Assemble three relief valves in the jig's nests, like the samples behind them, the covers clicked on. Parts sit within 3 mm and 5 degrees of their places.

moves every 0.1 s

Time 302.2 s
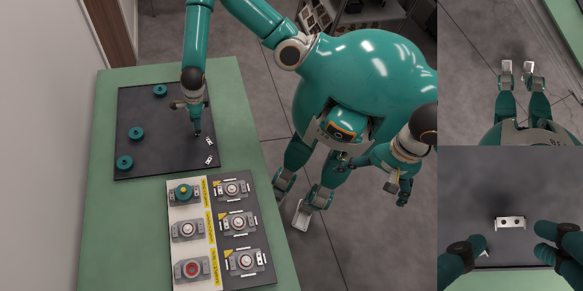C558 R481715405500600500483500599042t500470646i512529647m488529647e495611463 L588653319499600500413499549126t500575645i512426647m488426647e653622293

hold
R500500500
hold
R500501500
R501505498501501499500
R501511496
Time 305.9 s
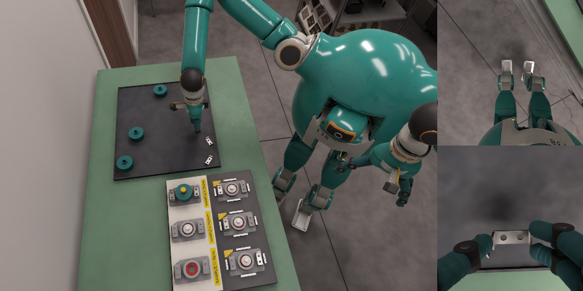C558 R481715404500600501484499599032t500476646i512525646m488525646e494613463 L588653319499600500413499549126t500575645i512426647m488426647e653622293

hold
hold
R504494493
R508487483
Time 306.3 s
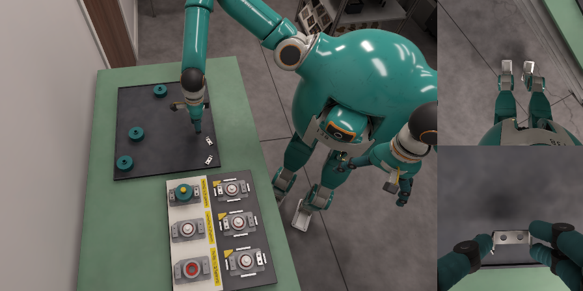C558 R482713401500600501484499599032t500476646i512525646m488525646e494613463 L588653319499600500413499549126t500575645i512426647m488426647e653622293

R515486471
R520488461
R522490456
R522492453
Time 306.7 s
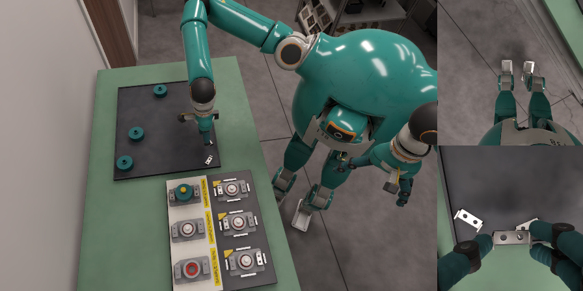C558 R491708384501600501483499599032t500476646i512525646m488525646e486627457 L588653319499600500413499549126t500575645i512426647m488426647e653622293

R523495453499500501500
R524497453
R523498453e488539446
R524499453
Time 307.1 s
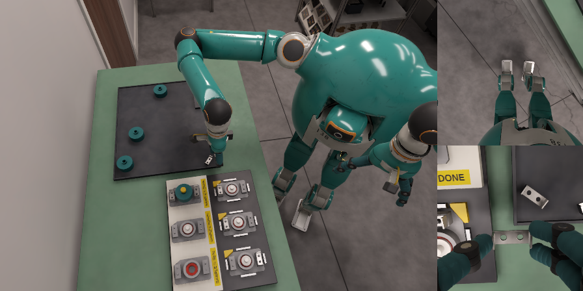C558 R502706363500600500483500599032t500476646i512525646m488525646e477649437 L588653319499600500413500549126t500575645i512426647m488426647e653622293

R524500453
R524501453
R523502454
R524503454499499500500
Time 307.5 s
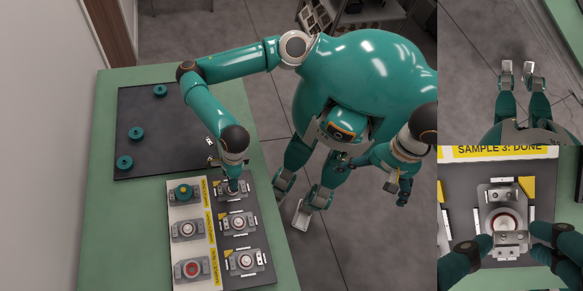C558 R512707342500600501483499599032t500476646i512525646m488525646e479659411 L588653319499600500413500549126t500575645i512426647m488426647e653622293

R524504454e515503452
R524506454e517496454
R522508457
R520511462
